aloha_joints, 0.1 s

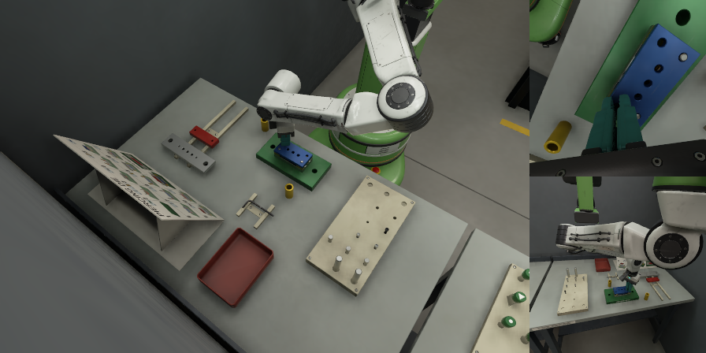R joints -52 81 122 128 -63 -72 -35, 586 -40 74, 0 1 -100, 74 67 0, 8. Torso joints 534. Base. Camera 1149 389 993, -39 -37 -85, -61 79 -6
[-0.907, 1.413, 2.121, 2.228, -1.093, -1.261, -0.604, 0.08, 0.534, 0.000, 0.000, 0.000]

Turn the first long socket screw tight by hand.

[-0.832, 1.502, 2.183, 2.224, -1.114, -1.143, -0.198, 0.00, 0.535, 0.000, 0.000, 0.000]
